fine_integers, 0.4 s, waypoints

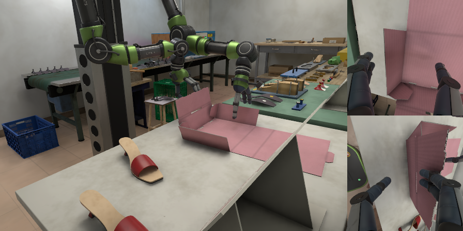R 360 84 911, 53 -1 -85, 85 0 53, 60, tips 0 -39 145, 12 38 147, -12 38 147. L 578 150 881, 0 16 -99, 0 -99 -16, 126, tips 0 75 146, 12 -74 147, -12 -74 147. Base. Camera 924 -817 1213, -56 76 -34, 81 58 -4
35995,8363,91147,19086,19003,5409,6047,0,-3931,14547,1151,3836,14705,-1152,3816,14666,57777,14975,88074,-29777,42,-2,12610,0,7523,14559,1151,-7442,14671,-1152,-7357,14684,0,0,0

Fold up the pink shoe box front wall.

35993,8359,91123,19088,19005,5408,6041,0,-3945,14588,1151,3854,14710,-1151,3806,14664,57664,15984,82345,-29660,40,23,12610,0,7432,14570,1152,-7425,14684,-1152,-7313,14721,-2,-3,-3
